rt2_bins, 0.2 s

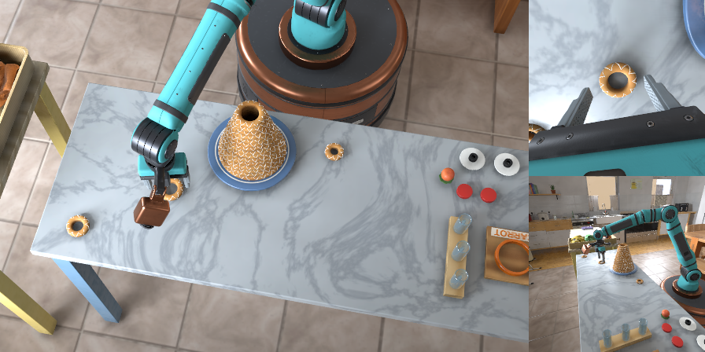R 868 -162 37, 0 1 -100, -38 93 1, 83. Camera 1485 315 1620, -41 -15 -90, -33 95 -1

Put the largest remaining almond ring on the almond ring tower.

0 128 128 127 127 128 128 56
